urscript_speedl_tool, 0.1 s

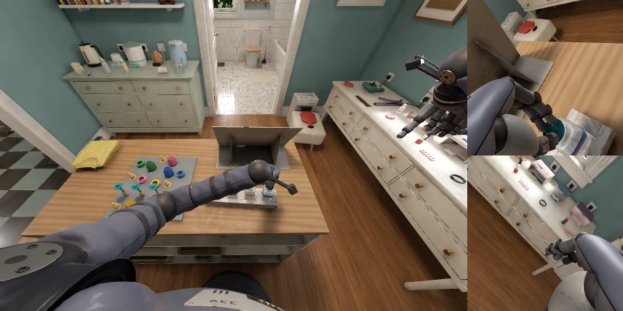R 556 300 371, 0 100 0, 97 0 23, 96, tips 15 -12 123, 21 106 124, 4 106 125, -13 107 122, -28 104 102. L 153 569 350, 2 100 0, -58 1 -82, 7, tips 15 -36 124, 23 -59 125, 6 -57 125, -10 -42 57, -21 -41 53. Base. Camera 705, 0 74 67, 100 0 0

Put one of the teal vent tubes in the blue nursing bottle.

speedl(in_tool([0.000, 0.000, 0.000, 0.00, 0.00, 0.00]), a=5) # right
rq_move(0) # right
set_thumb([0.000, 0.000, 0.000]) # right
set_index([0.000, 0.000, 0.000]) # right
set_middle([0.000, 0.000, 0.000]) # right
set_ring([0.000, 0.000, 0.000]) # right
set_little([0.000, 0.000, 0.000]) # right
speedl(in_tool([0.000, 0.000, -0.004, 0.00, 0.00, 0.00]), a=5) # left
rq_move(232) # left
set_thumb([-0.001, 0.021, -0.001]) # left
set_index([0.000, -0.016, -0.001]) # left
set_middle([0.000, -0.016, 0.003]) # left
set_ring([0.000, 0.000, 0.000]) # left
set_little([0.000, 0.000, 0.000]) # left
set_base([0.000, 0.000, 0.00])
